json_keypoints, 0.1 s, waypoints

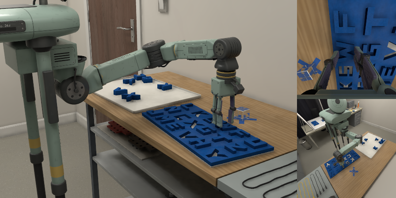R 626 -392 48, 0 0 -100, -99 11 0, 42. Base. Camera -225 -1324 517, 49 82 -30, 86 -52 -2
{"arm": {"points": [625.6, -392.7, 168.3, 656.6, -395.8, 48.4, 595.0, -388.8, 48.3]}, "base": [0.0, 0.0, 0.000]}

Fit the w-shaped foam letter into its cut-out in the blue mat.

{"arm": {"points": [627.6, -392.9, 167.1, 658.7, -396.1, 47.2, 597.0, -389.9, 47.0]}, "base": [-0.5, 0.2, 0.000]}
